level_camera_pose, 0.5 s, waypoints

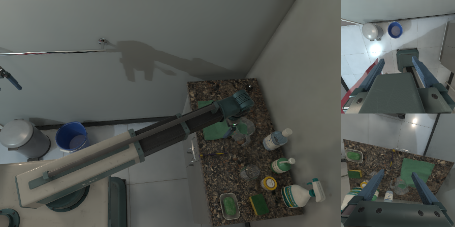R 301 887 377, 0 100 0, -22 0 98, 80. L -678 886 540, 0 100 0, 99 0 12, 80. Camera 2075, 7 90 44, 100 -7 0
R575722344500600500478500598080 L330722385500600500599500512080

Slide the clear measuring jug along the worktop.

R581722342500600500488500599080 L331722380500600500599500512080
